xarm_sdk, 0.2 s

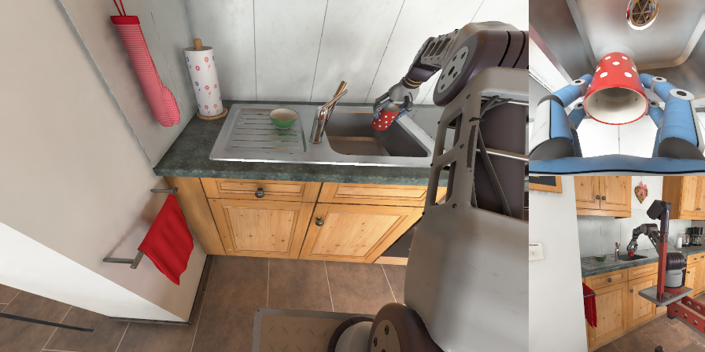R 1103 -289 917, 39 -3 -92, 9 100 1, 61, tips 19 -39 146, 18 38 146, -18 37 146, -18 -39 146. Base. Camera 328 194 1260, 72 4 -69, 6 -100 0
arm.set_servo_cartesian([1103.2, -288.8, 916.9, 179.4, 23.2, 174.7])
arm.set_gripper_position(408)
arm.move_thumb(19.2, -38.9, 146.3)
arm.move_index(18.4, 37.6, 146.5)
arm.move_middle(-18.4, 37.0, 146.4)
arm.move_ring(-18.4, -39.2, 146.4)
base.move(0.0, 0.0, 0.0)

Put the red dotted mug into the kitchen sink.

arm.set_servo_cartesian([1127.8, -293.7, 868.2, 179.7, 23.9, 174.8])
arm.set_gripper_position(309)
arm.move_thumb(18.5, -18.0, 141.7)
arm.move_index(19.4, 6.7, 139.4)
arm.move_middle(-17.4, 6.1, 138.3)
arm.move_ring(-17.4, -9.1, 139.4)
